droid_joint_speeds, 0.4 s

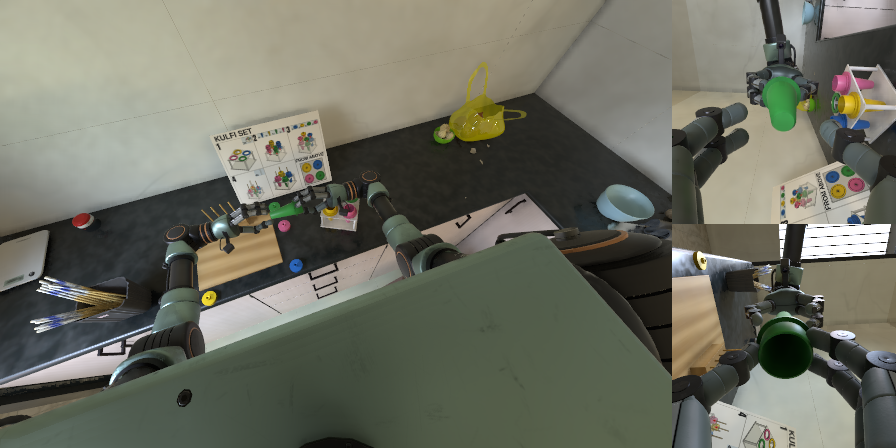R joints 21 5 57 93 -94 -103, 510 -45 250, -2 100 0, 0 0 100, 33, tips 0 -26 145, 12 25 147, -12 24 146. L joints 19 7 59 95 -93 -102, 509 63 249, 0 -100 -2, 0 2 -100, 58, tips 0 38 145, 12 -37 146, -12 -37 146. Torso joints 939. Base. Head -20 61. Camera 116 -22 832, 45 -16 -88, -33 -94 0

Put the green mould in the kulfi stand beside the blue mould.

[0.04, 0.16, 0.13, -0.14, -0.03, 0.14, 0.85, 0.000, 0.000, 0.000, 0.000, 0.000, 0.000, 0.000, 0.000, 0.000, -0.11, 0.19, 0.35, -0.18, 0.00, 0.24, 0.52, 0.000, 0.000, 0.000, 0.000, 0.000, 0.000, 0.000, 0.000, 0.000, 0.000, 0.000, 0.000, 0.000, 0.00, 0.00]
